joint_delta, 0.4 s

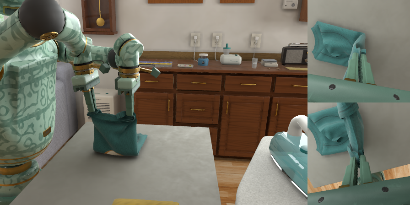R joints 130 20 -107 129 124 -85 134, 360 -51 172, 14 -1 -99, -8 -100 0, 7. L joints 93 -2 -71 77 128 -136 -56, 494 -59 168, 0 1 -100, -6 -100 -1, 4. Torso joints 257. Base. Camera 672 -916 487, -11 94 -31, 99 11 0

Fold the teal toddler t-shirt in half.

R497481498485501500502501 L493515504517496503497498 B500500500
